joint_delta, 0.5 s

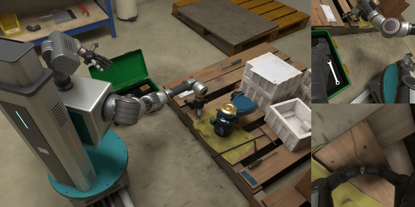R joints 47 -6 53 57 -38 -87 -59, 599 -477 139, 2 1 -100, 93 38 3, 7, tips 0 -14 128, 23 97 133, 0 10 130, -23 97 134. L joints 30 23 -10 128 91 -97 95, 487 96 489, -3 -86 -51, -87 -23 43, 126, tips 0 76 145, 23 -74 147, 0 -74 147, -23 -74 147. Torso joints 133. Base. Camera -511 -634 1399, 64 27 -72, 34 -94 -4

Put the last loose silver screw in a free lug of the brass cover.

R502497499510498492496493t500503499i500487508m500496499r500494504 Lt500500500
